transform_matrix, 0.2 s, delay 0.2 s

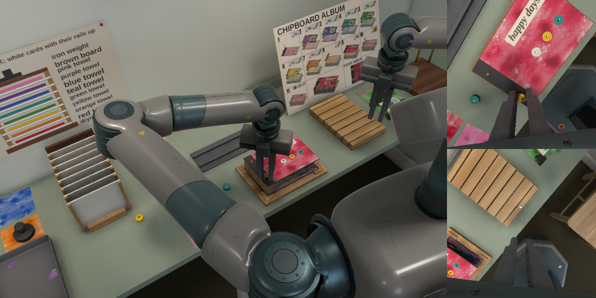R 492 -252 166, -1 1 -100, -74 -67 0, 16. L 482 86 74, 0 0 -100, -59 -81 0, 17. Camera -183 380 966, 66 -18 -73, -33 -94 -7
right matrix: 0.668 -0.744 -0.006 0.492 -0.744 -0.668 0.008 -0.252 -0.010 0.000 -1.000 0.166; gripper: 0.016
left matrix: 0.811 -0.585 -0.001 0.482 -0.585 -0.811 -0.003 0.086 0.001 0.003 -1.000 0.074; gripper: 0.017

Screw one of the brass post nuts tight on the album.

right matrix: 0.668 -0.744 -0.006 0.492 -0.744 -0.668 0.007 -0.252 -0.009 0.000 -1.000 0.166
left matrix: 0.207 -0.978 -0.002 0.481 -0.978 -0.207 0.000 0.086 -0.001 0.002 -1.000 0.074; gripper: 0.010
